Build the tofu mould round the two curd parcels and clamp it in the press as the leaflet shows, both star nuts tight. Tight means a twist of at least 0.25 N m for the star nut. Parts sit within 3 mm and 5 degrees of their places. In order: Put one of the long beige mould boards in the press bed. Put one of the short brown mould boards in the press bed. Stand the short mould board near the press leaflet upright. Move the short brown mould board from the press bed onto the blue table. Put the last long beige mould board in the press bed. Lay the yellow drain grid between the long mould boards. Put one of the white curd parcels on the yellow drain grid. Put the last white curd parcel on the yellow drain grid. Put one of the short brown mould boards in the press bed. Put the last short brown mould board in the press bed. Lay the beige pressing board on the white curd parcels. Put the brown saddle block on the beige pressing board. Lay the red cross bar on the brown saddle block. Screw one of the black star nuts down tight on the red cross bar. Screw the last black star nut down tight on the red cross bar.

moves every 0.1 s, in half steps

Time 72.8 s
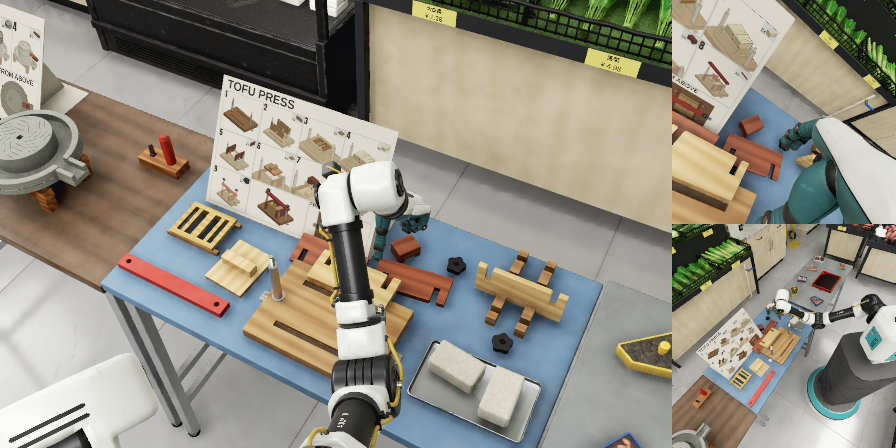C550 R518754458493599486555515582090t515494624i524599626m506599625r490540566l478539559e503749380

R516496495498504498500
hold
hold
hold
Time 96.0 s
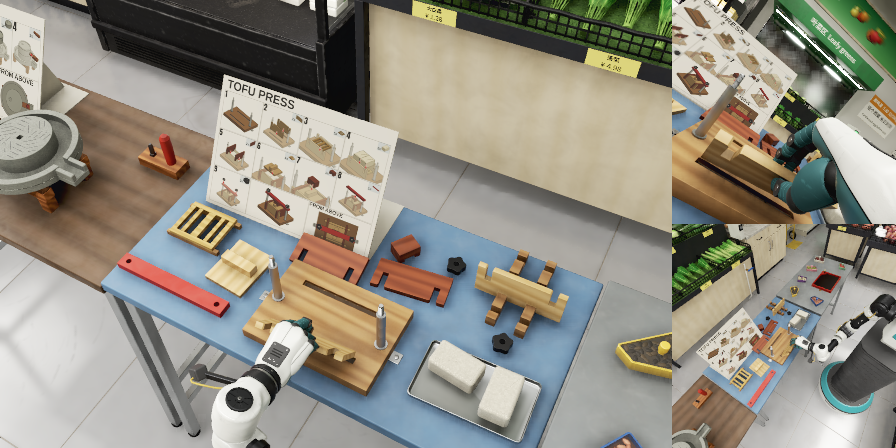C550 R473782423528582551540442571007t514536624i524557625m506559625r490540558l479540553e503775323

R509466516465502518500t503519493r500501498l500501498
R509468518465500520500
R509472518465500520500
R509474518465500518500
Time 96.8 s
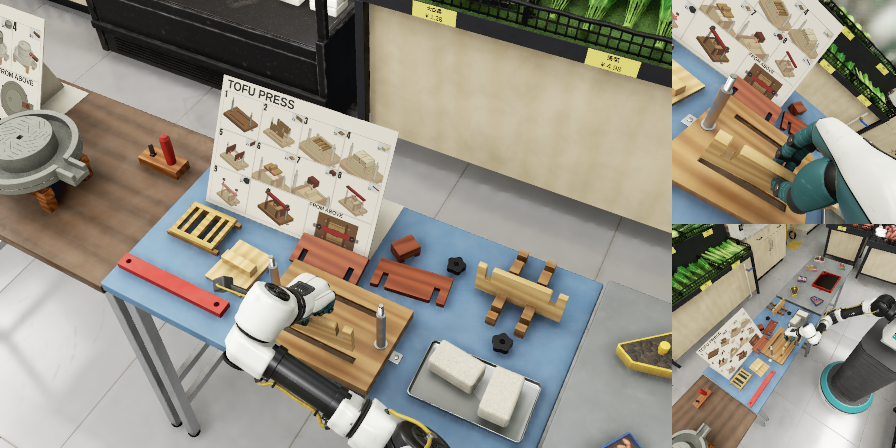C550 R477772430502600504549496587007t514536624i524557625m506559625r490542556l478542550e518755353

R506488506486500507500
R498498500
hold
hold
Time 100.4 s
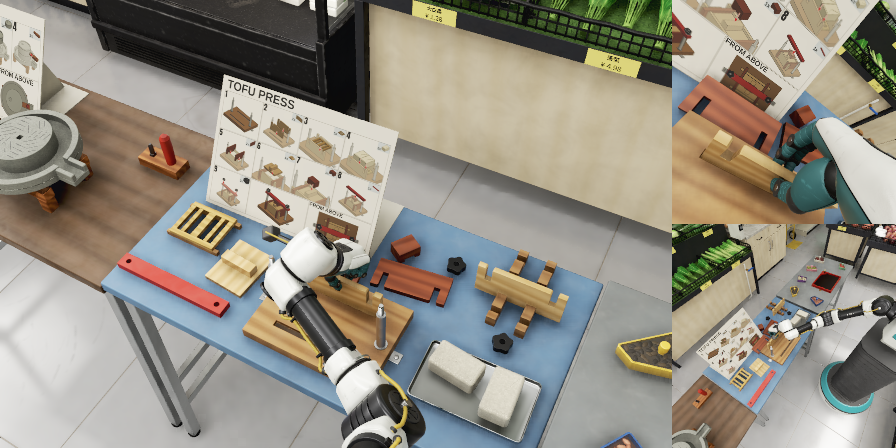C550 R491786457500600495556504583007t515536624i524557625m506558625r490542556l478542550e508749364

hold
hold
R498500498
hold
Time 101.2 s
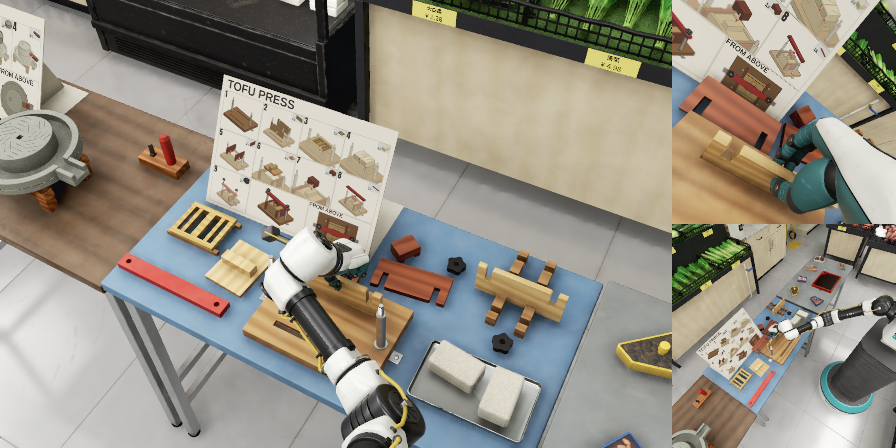C550 R491786457500600495556504583007t515536624i524557625m506558625r490542556l478542550e508749364

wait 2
Rt504518494m499491496
R500500498t502509497i499495498m500496498
Rt500499500i500501500m500501500
Rt500498500i500503500m500502500
Rt500496500i500504500m500504500
Rt500489500i501513500m500512500r500499502l500499502
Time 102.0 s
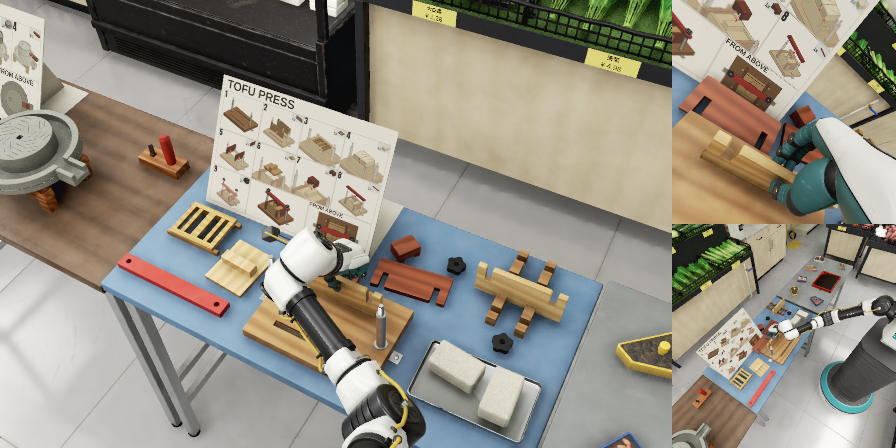C550 R491786457500600495556504583014t515532624i524561625m506562625r490542556l478542550e508749364

Rt500476500i500522500m500523500r500499503l500499503
Rt500470500i499528500m500529500r500498507l501498506
Ri499522500m500521500l500499504
hold
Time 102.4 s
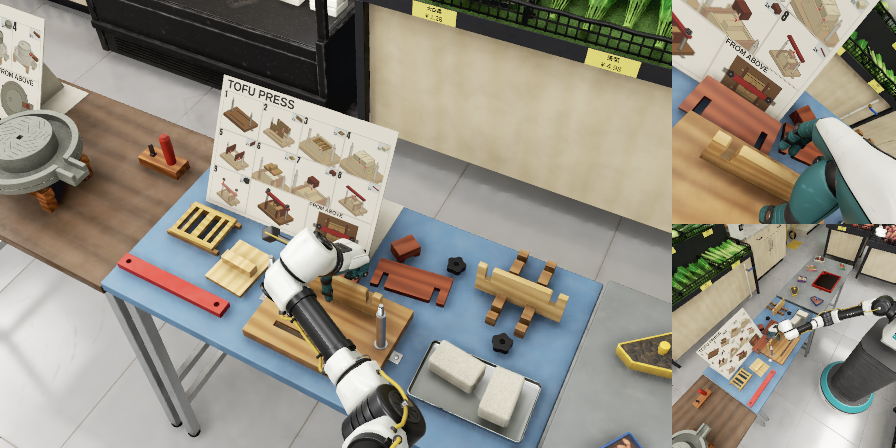C550 R491786457500600495556504583072t514503624i524590626m506591625r490540562l478540556e508749364

Rr500500502l500500502
Rr500500502
Rr500500502
R498486498r500500502l500500502
R500466498
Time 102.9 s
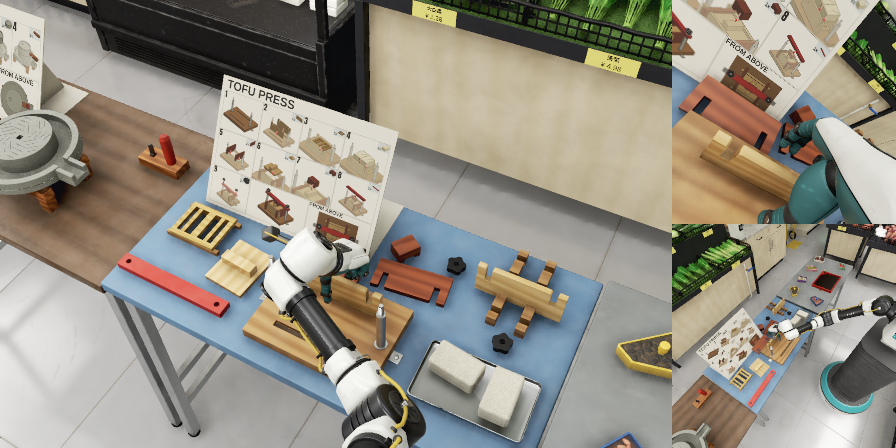C550 R491785457500600495556504583076t514501624i524592625m506592625r490540565l478540558e508749364

R510454504500488498500
R522458509498470494500l501499501
R531464511498460492500
R531468511500458494500
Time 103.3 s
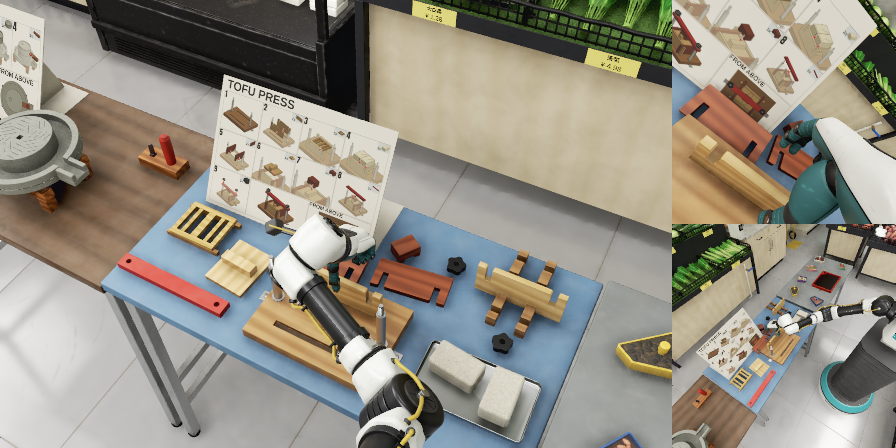C550 R495777459504600495541503591077t514501624i524592625m506592625r490540566l479539560e516743366

R524476507500468496500
R516484505500478498500
R508492500500488498500
R502496500
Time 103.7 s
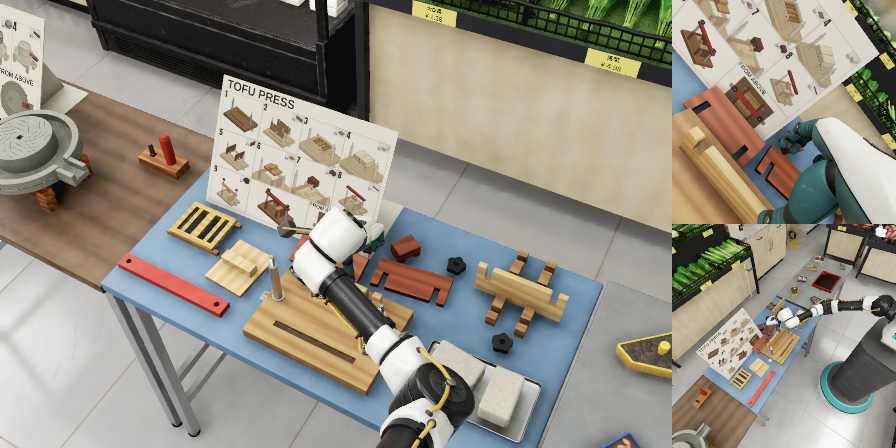C550 R499773461508600496524502597077t514501624i524592625m506592625r490540566l479539560e525736366

hold
hold
hold
B502501498
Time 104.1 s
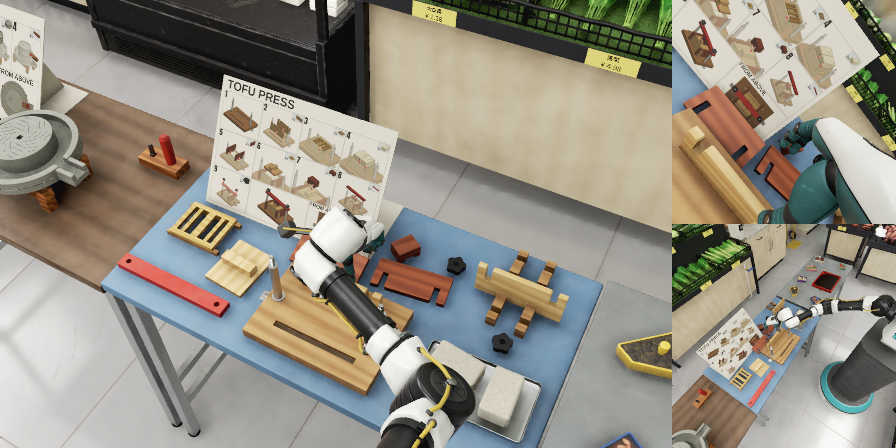C550 R500773461508600496524502597077t514501624i524592625m506592625r490540566l479539560e525736366

B506502494
B513505489
B520507484
B527509478
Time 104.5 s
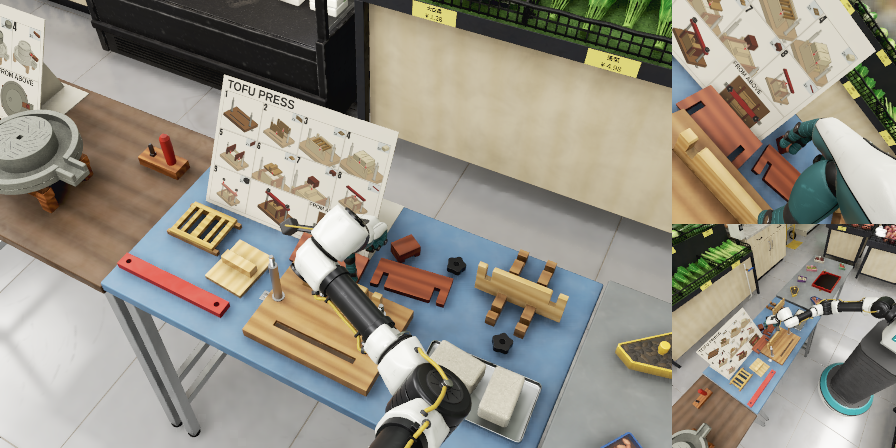C550 R501773462507600496527502596077t514501624i524592625m506592625r490540566l479539560e523736366

B532511473
B538513468
B542514464
B546515460
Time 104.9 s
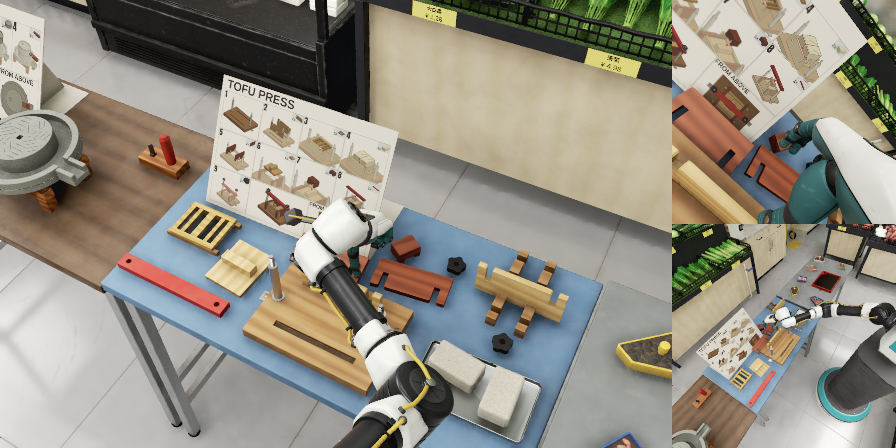C550 R503773464507600495535502594077t514501624i524592625m506592625r490540566l479539560e517736367

B549516458
B551517457
B553518456
B554518454
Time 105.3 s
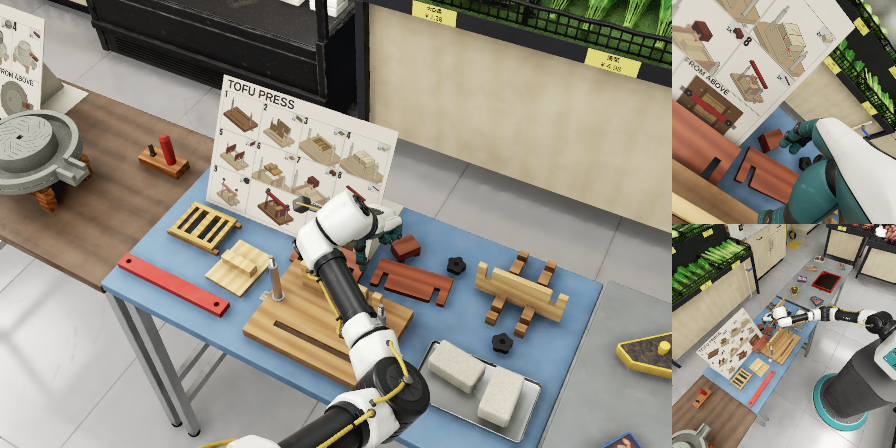C550 R508773468506600494548502588077t514501624i524592625m506592625r490540566l479539560e509736369

B553517455
B552517456
B549516458
B545515461
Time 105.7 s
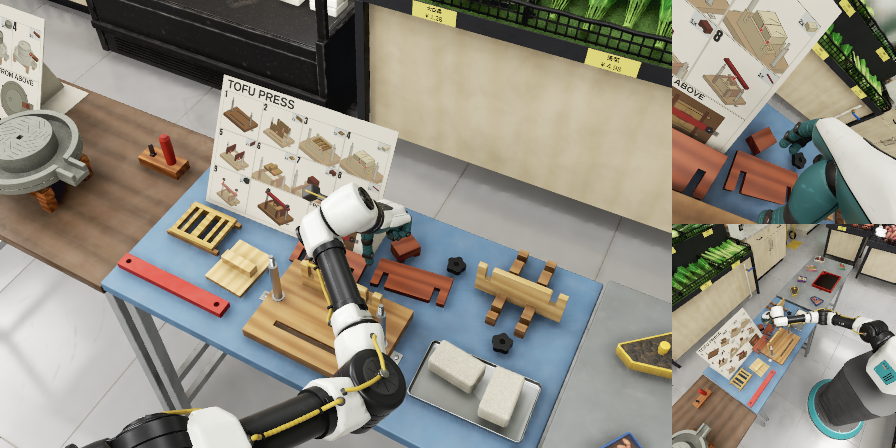C550 R513773470506600494559502581077t514501624i524592625m506592625r490540566l479539560e501736372

B542514465
B537513469
B532511473
B526509477
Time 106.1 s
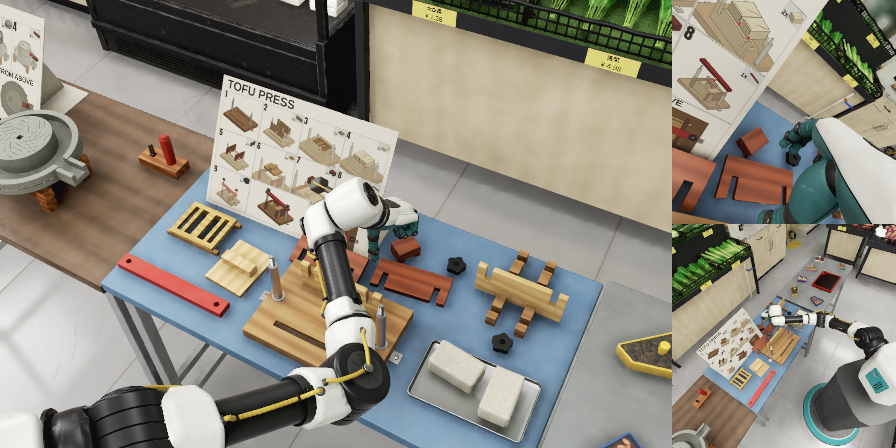C550 R516773472505600493566502575077t514501624i524592625m506592625r490540566l479539560e496736375

B519507483
B513505489
hold
hold
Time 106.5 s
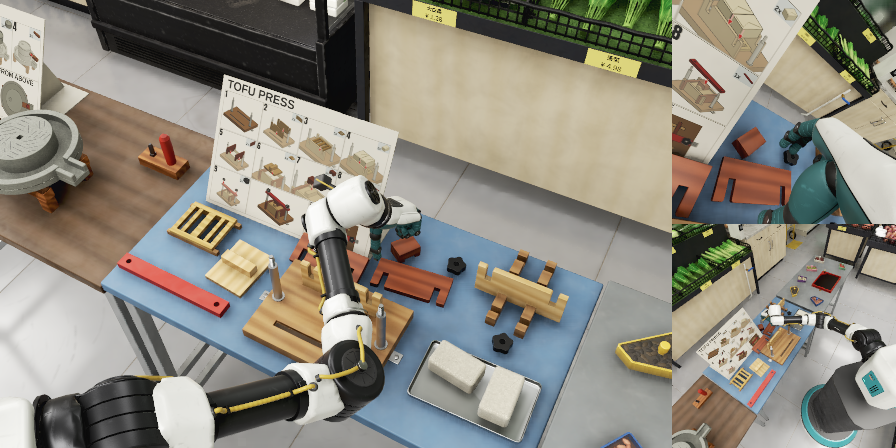C550 R517773472505600493568502574077t514501624i524592625m506592625r490540566l479539560e494736376

hold
hold
hold
R504508498500492498500t501498500i500503500m500503500
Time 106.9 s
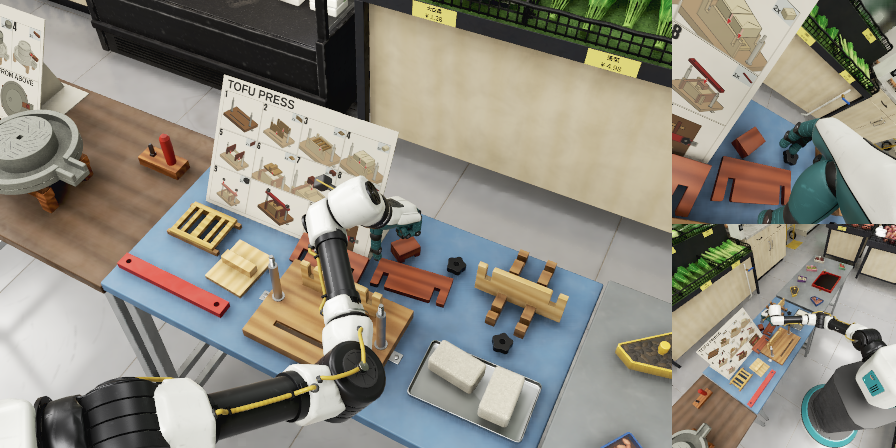C550 R517773472505600493567502574077t514501624i524592625m506592625r490540566l479539560e494736376

R512518497498482498500t501497500i500504500m500504500
R524540495498470496500
R530562495498458494500
R532578493500460492500
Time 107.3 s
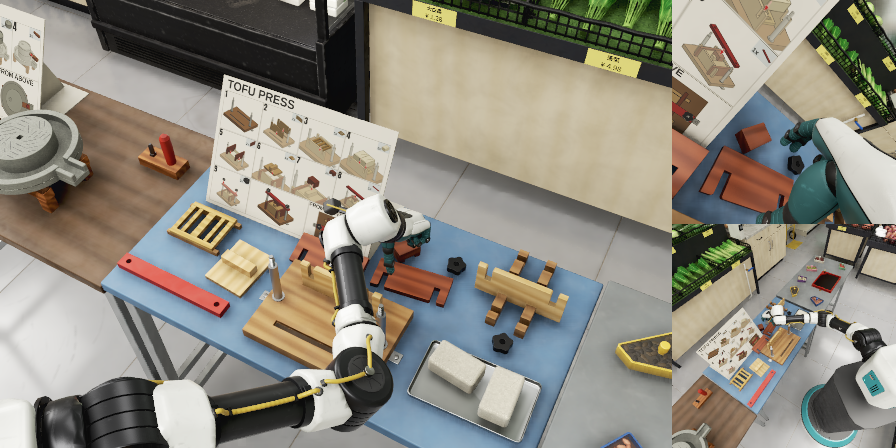C550 R523783471510599493548501588083t515498624i524596625m506596625r490540566l479539560e496735373

R524578493500468494500
R512564495500482496500
R504546498
R498522500502498500500
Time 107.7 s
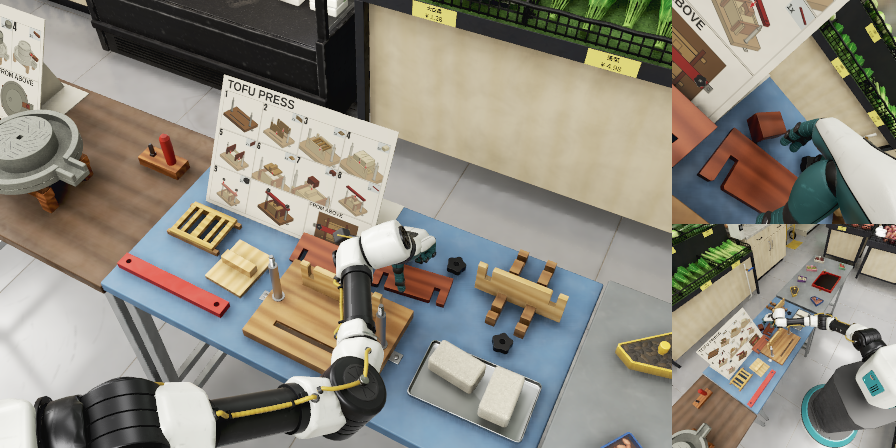C550 R526794471513599494538500593083t515498624i524596625m506596625r490540566l479539560e494740372

hold
hold
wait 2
R500498498
hold
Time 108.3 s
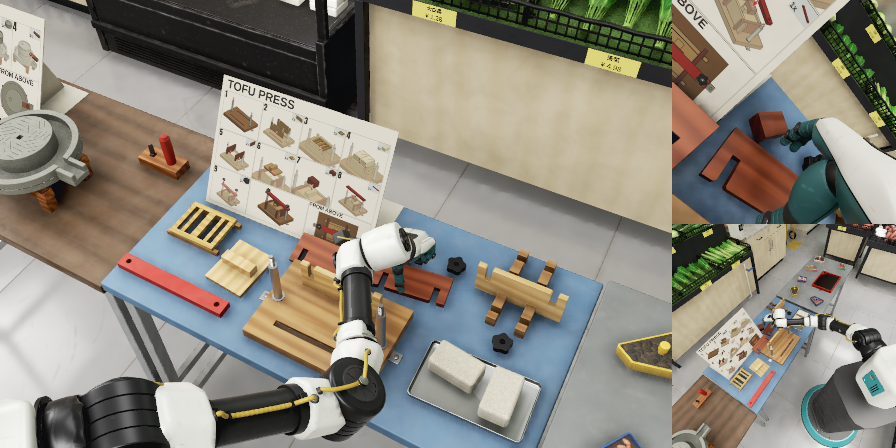C550 R526795471513599495538500593083t515498624i524596625m506596625r490540566l479539560e494740371

hold
hold
R500512498
R502524498
R502534496
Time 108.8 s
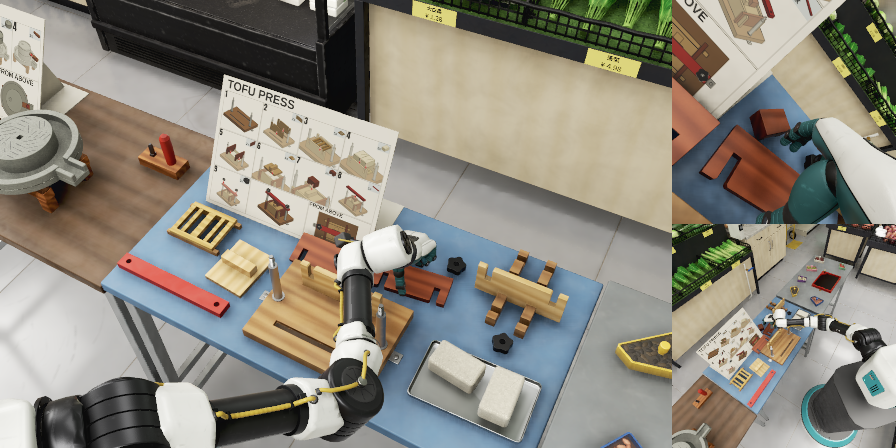C550 R527798470513599495538500593083t515498624i524596625m506596625r490540566l479539560e493741372

R500534496
R500528496
R500518498
hold
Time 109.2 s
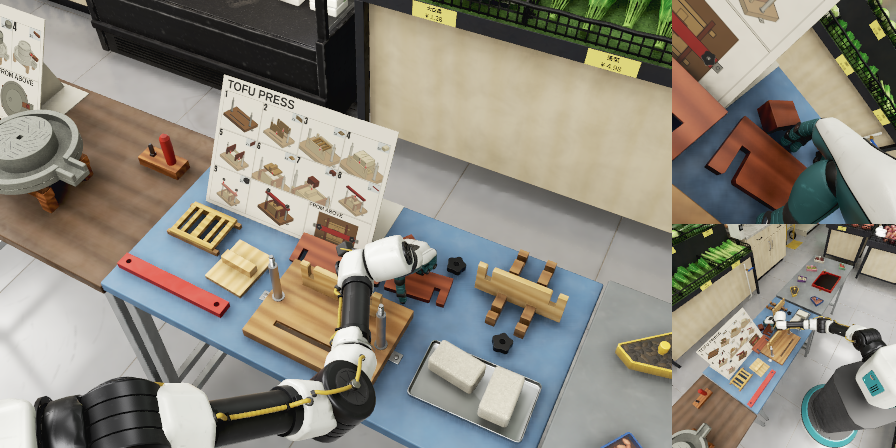C550 R527803470513599495537500593083t515498624i524596625m506596625r490540566l479539560e490744373

hold
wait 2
Rt500508500i500494500m500494500
Rt500514500i500488500m500488500
Ri500488500m500488500
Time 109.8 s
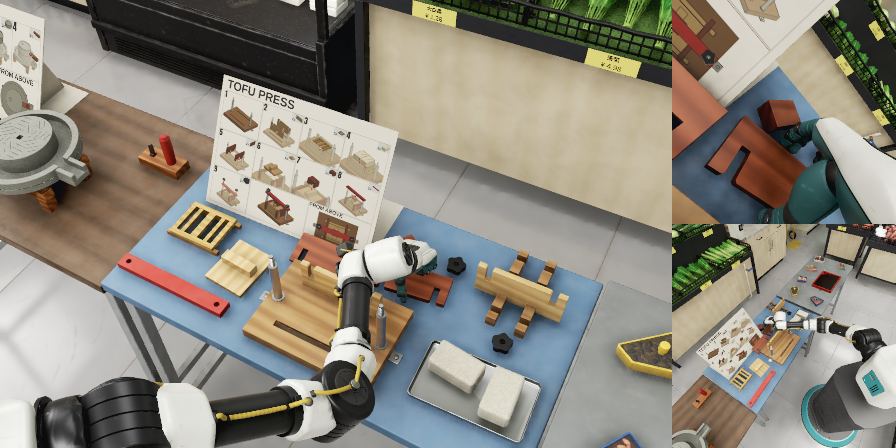C550 R527803470513599496537499593072t515504624i524592625m506590625r490540566l479539560e490744373

Rt500506500i500490500m500495500
Rt500502500i500499500m500499500
R498500498t500515500i499495501m500494500r500500499l500501499
R498496498t501527497i499489500m500488498r500500497l500500497
R498488498t502535494i499484499m499483497l501500497
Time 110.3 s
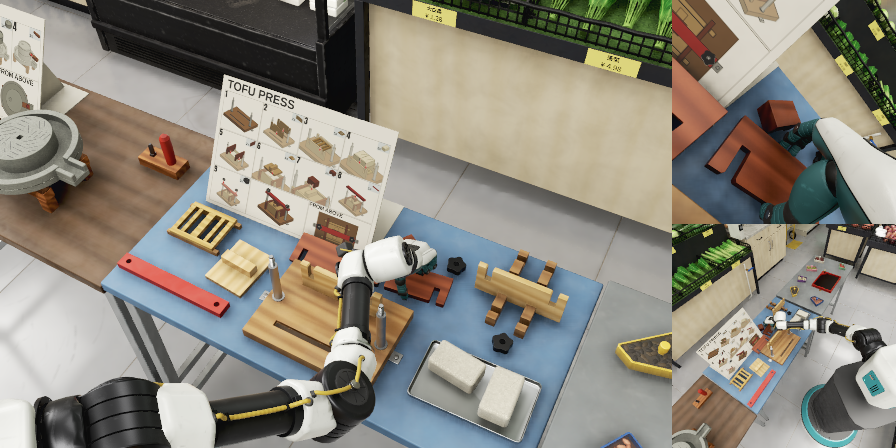C550 R527803470513599496538499593066t515507624i524588626m507588625r490540565l479539559e490744372

R498478500t502533494i499483499r500500497l501500497
R498464500t502533494i499483499m499482497r500500497l501501497
R498456500m500482497
R498462500r500500497l500500498
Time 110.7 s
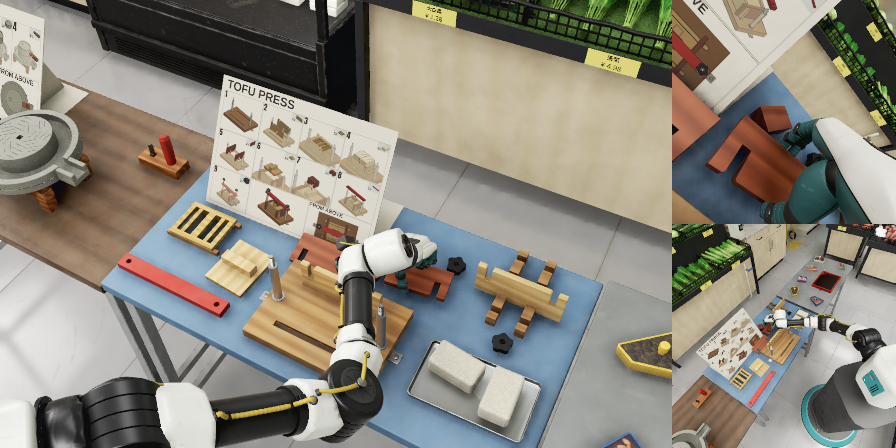C550 R527797470513599495538500593064t516509624i524588625m506588625r491540561l479540555e493741371

R498472498r500500497l500500498
R498486498t501532494m499483497l500500498
Rt501531495i499484499r499501498l500501498
hold
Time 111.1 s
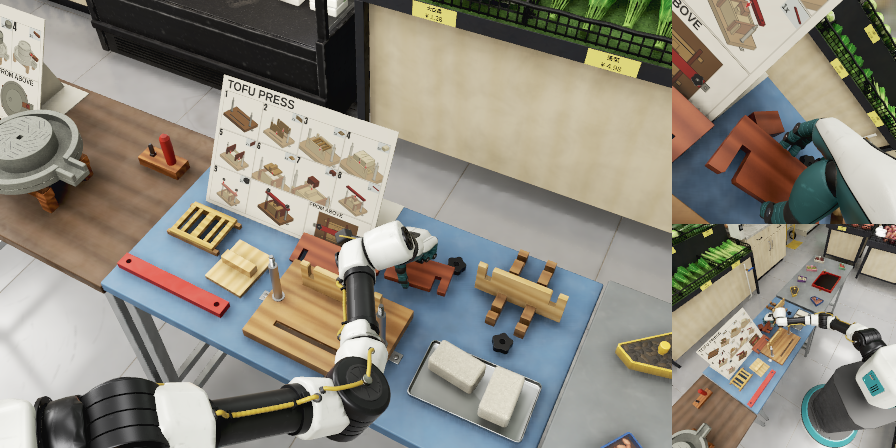C550 R527794470513599495538500593064t515509624i524588625m506588625r490540558l479540552e495738371

hold
R492482502500486500500t502530495i499485499m500484497r500501499l500501499
R482464505500470500500t502529495
R476444509500456500500r500501499
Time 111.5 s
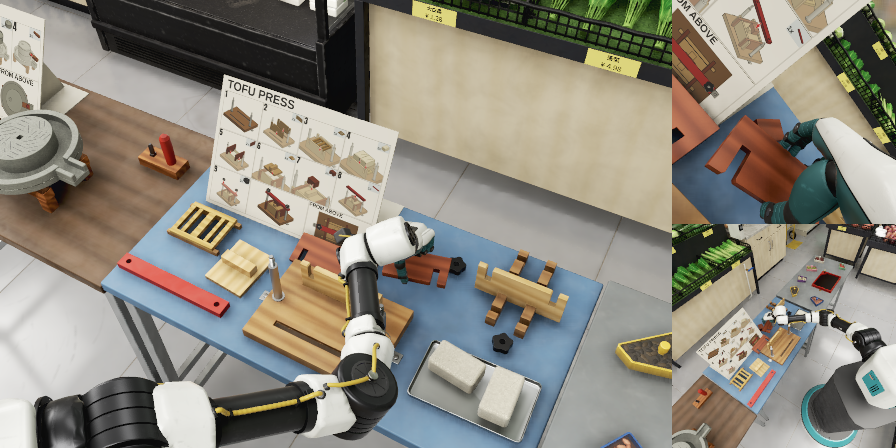C550 R525789471513599497524500597064t515509624i524588625m506588625r490541557l478541551e498735370

R471438511500448502500r500501499
R471432513500444502500
R471436513500444500500
R471438513500444500500t502528496i499486500m500486498r500501499
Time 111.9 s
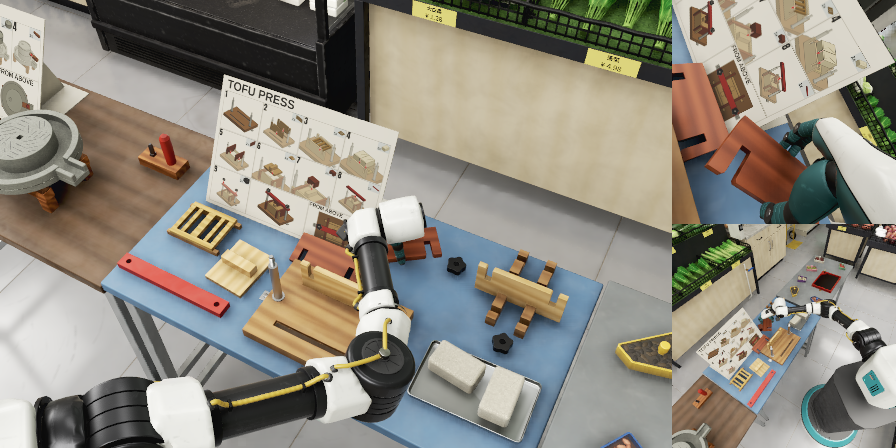C550 R519776474514599502485500599064t515508624i524587625m506587625r490542556l478541551e504721370

R473440513500444502500
R477440511500444502500
R480446507500444502500
R478454503500444500500t502531495i499485499m499484498
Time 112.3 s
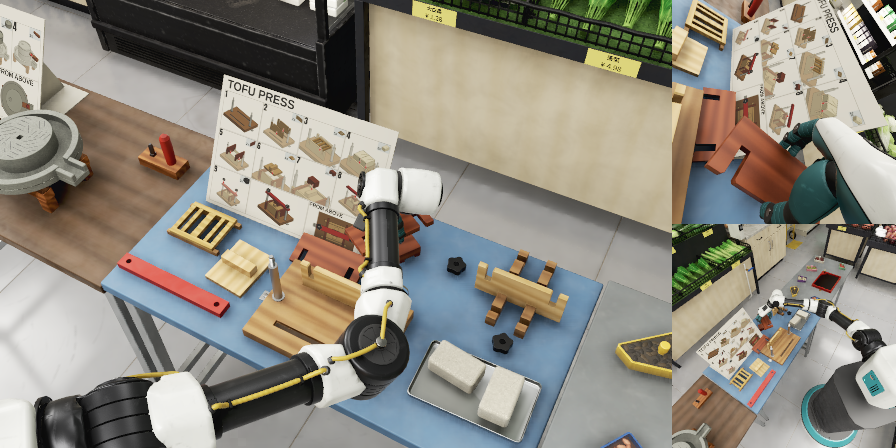C550 R515764476511599507448500585064t515508624i524588626m507588625r490543556l478541551e502719376

R476458499500444500500
R472464491500444500500t502532494i499484499m499483497
R469470485500444500500
R465478476498444500500
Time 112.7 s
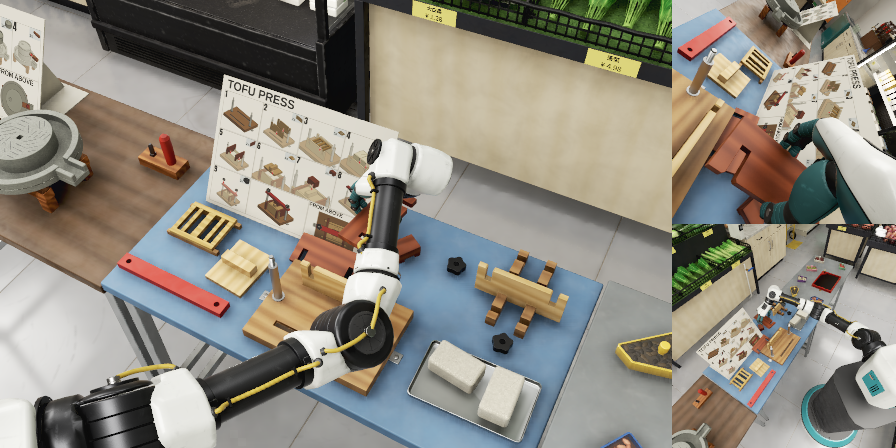C550 R509758475507599511418500557064t515508624i524587626m506587625r490543556l478541551e497720385

R461484470498444500500t502531495i499485499m500484497
R458492460500444500500
R456498452500446500500t501530495m500485497
R455506442498444500500
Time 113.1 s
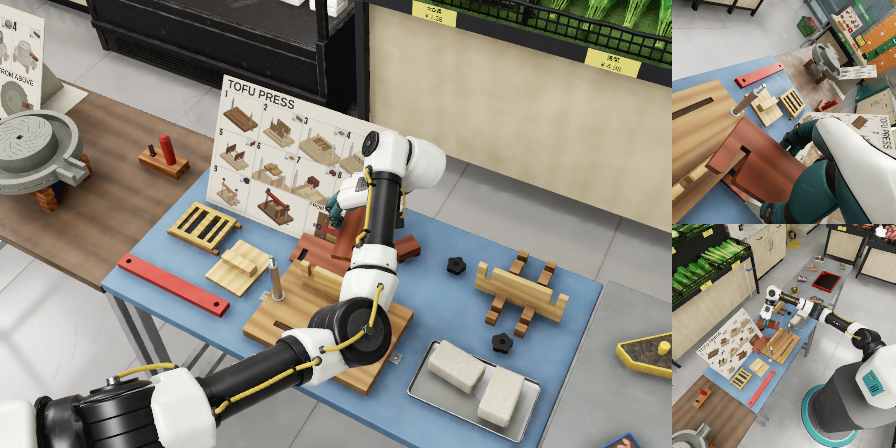C550 R500756467503599513402500521064t515508624i524587625m506587625r490543556l478541551e496719386

R453512438498444500500t501529496i499486500m500485498
R449522434498444500500
R449530430498446500500
R447540425498446502500
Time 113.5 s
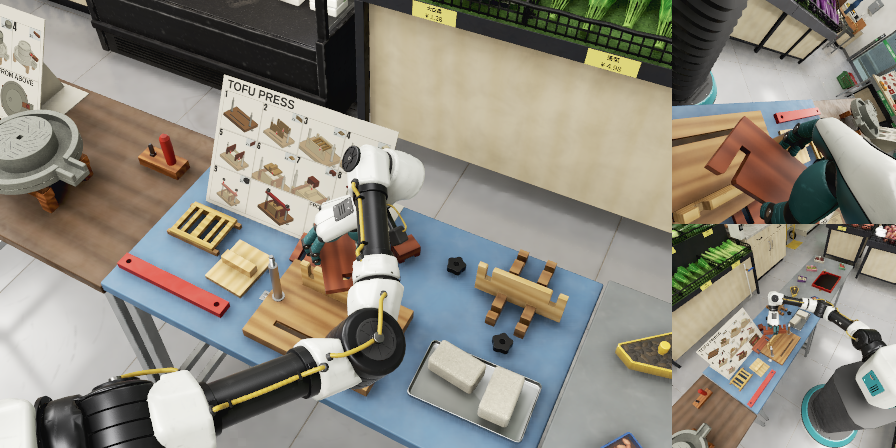C550 R490761453498599513402500480064t515508624i524587626m507588625r490543556l478541551e501718379

R448548421498446502500t502532495i499484499m499484497
R448556417498444500500t503533494m499483497
R452560418498446500500t503534494
R456568420498446500500
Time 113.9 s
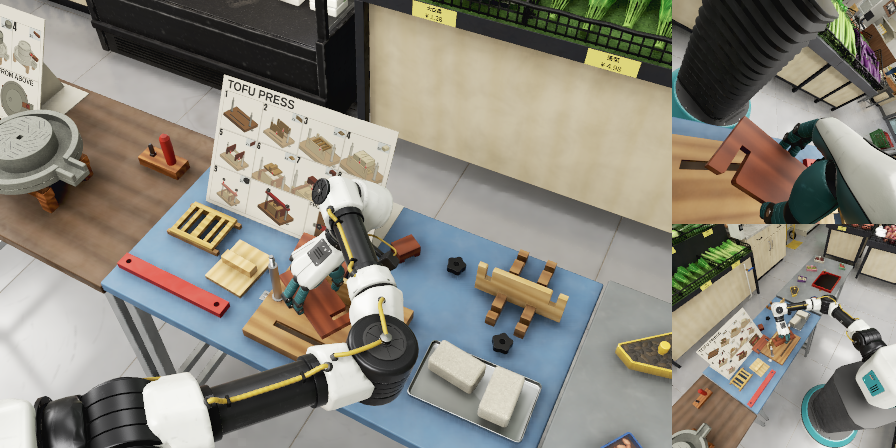C550 R480773437493599510417500444064t515508624i524587626m506587625r490543556l478541551e506713372

R463574426498446500500
R473576437500446502500
R484572451500452502500
R495560470498462500500
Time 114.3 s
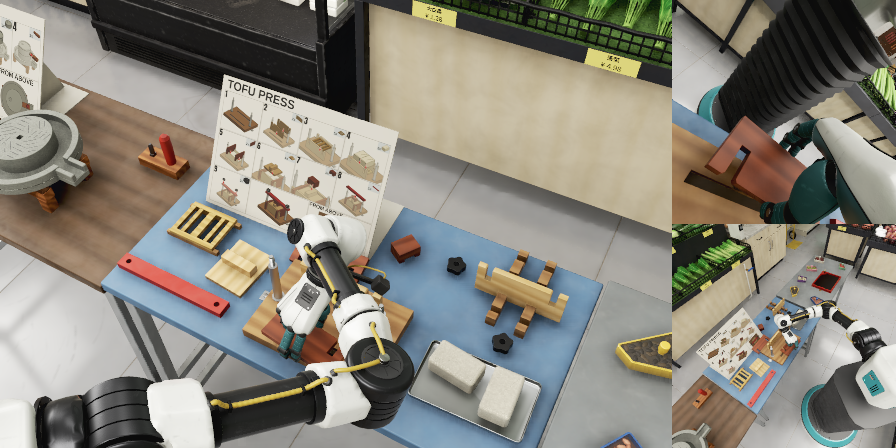C550 R475788425489599507443499418064t515508624i524587626m506587625r490543556l478541551e504723369

R501544484498474498500
R502522494500486498500
hold
hold
hold
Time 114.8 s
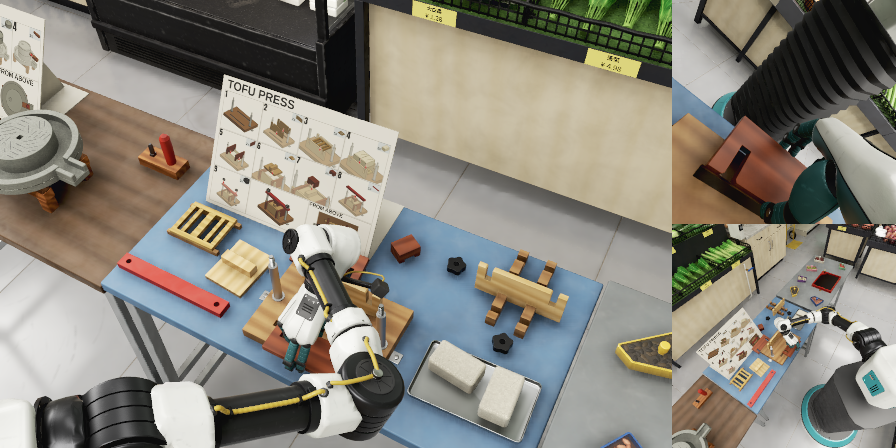C550 R476793424489599505451499413064t515508624i524587626m506587625r490543556l478541551e500731368

R500506500
R502514500
R502518500500500502500
R500516500
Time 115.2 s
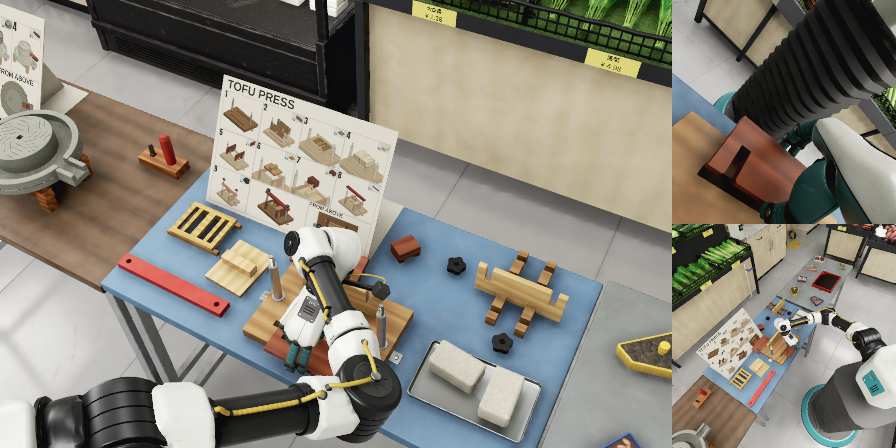C550 R476795424488599505451499413064t515508624i524587626m506587625r490543556l478541551e499734368

R498514498
R498512498
hold
R498502500
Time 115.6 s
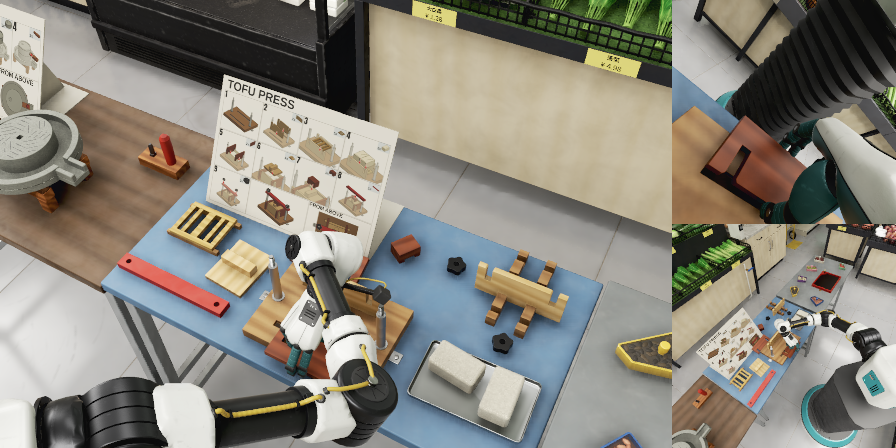C550 R476797424488599505451499413064t515508624i524587626m506587625r490543556l478541551e498736368

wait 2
Rt501525496i499488499m500487498
Rt500509500i500496500m500496500
Rt500499500i500501500m500501500
Rt500497500i500503500m500503500
Rt500495500i500505500m500505500
Rt500484499i500514499m500514499r500498504l500500503
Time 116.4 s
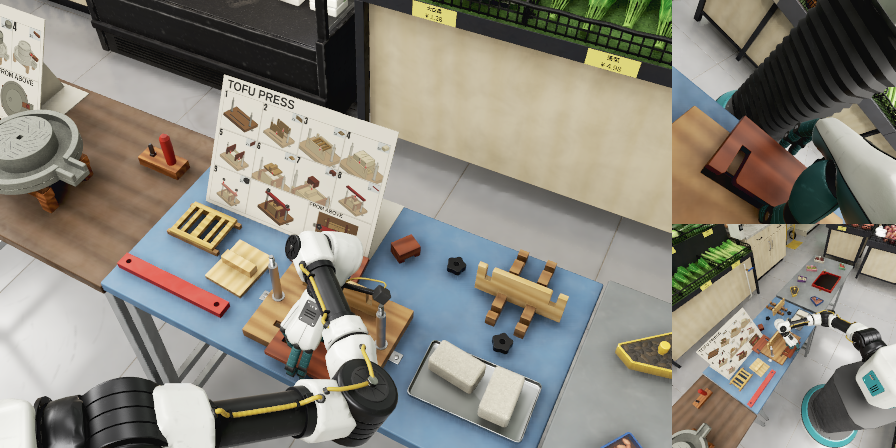C550 R476797424488599505451499413073t515504624i524592626m507592625r490543556l478541551e498736368

Rt500487500i500508501m500510500r500499503l500499503
Rt500492500i500505500m500505500r500498507l501498506
R498496500t500501500r500499504l500499504
R498476500l500500503
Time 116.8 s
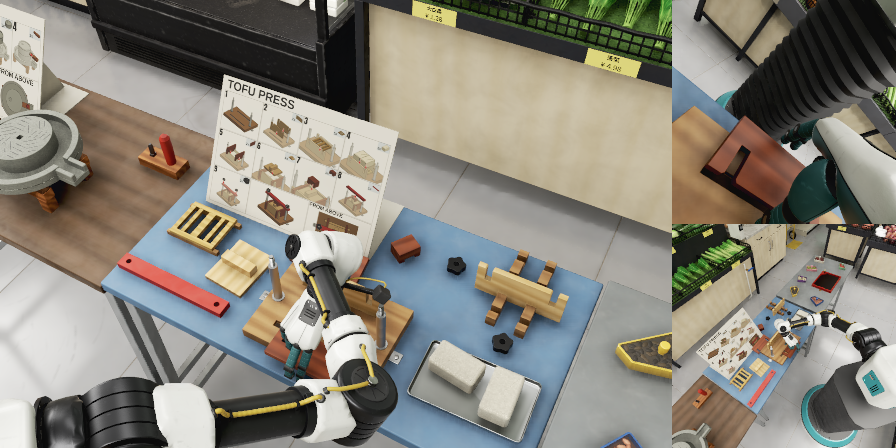C550 R476797424488599505451499413091t515494625i524599626m507600625r490540562l478540557e498736368

R500450504500504498500r500500502l500500502
R511420517502516498500
R524404533504532498500r500500502
R534416552508546498500r500500502l500500501
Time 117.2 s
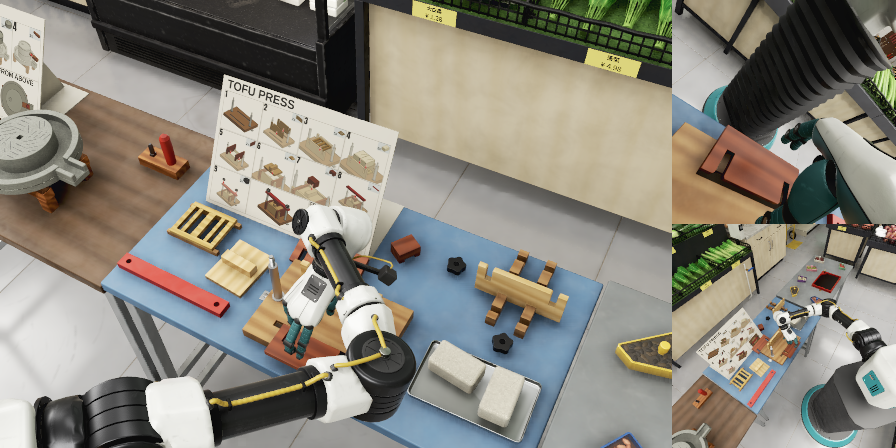C550 R480780429491599509438502422090t515495624i524600626m507599625r490540564l478540558e505720370

R533440564508556498500
R527462569508560496500r500500502
R521472573508560494500l501499501
R510480577508560492500
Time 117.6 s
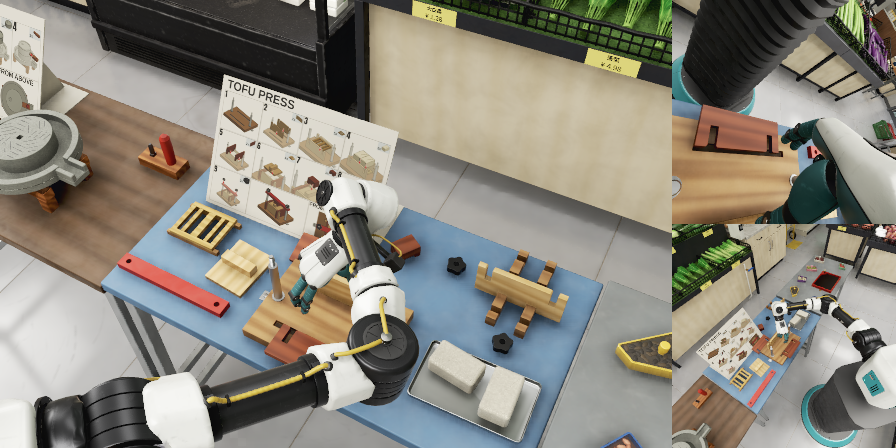C550 R486772444500599517411508455090t515495624i524600626m507599625r490540566l479539560e506713372

R500488578508560492500
R492494582506560490500
R486500585506560490500
R476506587506560490500
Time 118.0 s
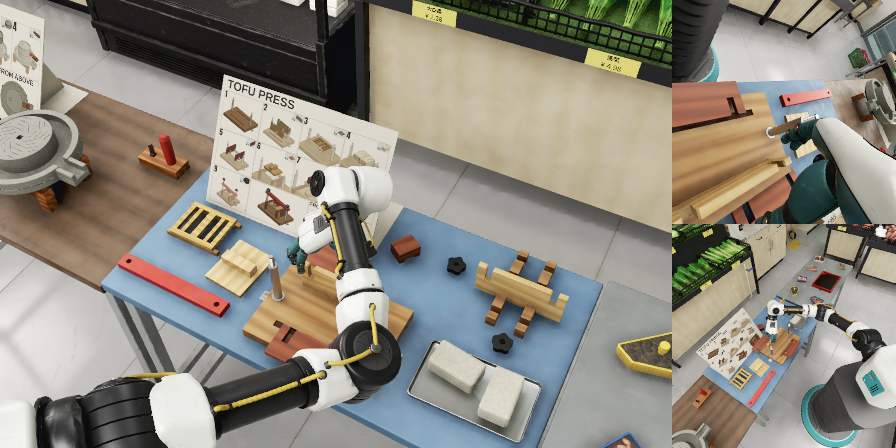C550 R485771461513598518401514496090t515494624i524600626m507599625r490540566l479539560e499724377

R470510591505560488500
R460518594503560488500
R453528596503560488500
R452548590503556488500
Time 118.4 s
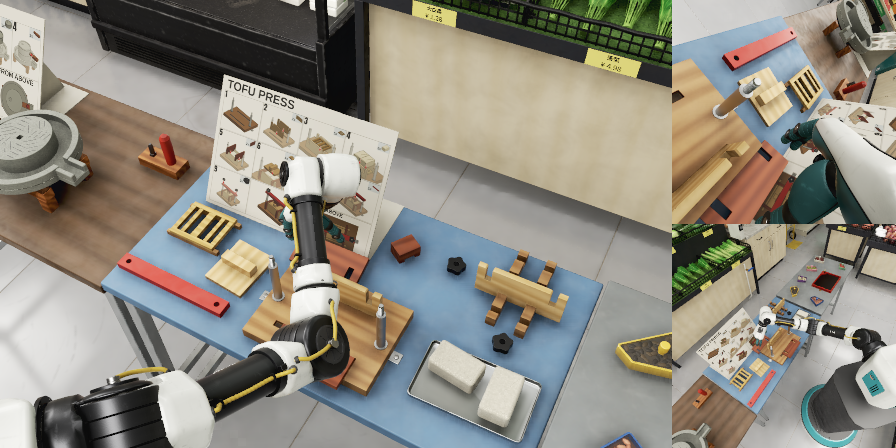C550 R478776481526596510410520539090t515494624i524600626m507599625r490540566l479539560e481739391

R454570578500546490500
R470590543500526492500
R487594513
R500582496
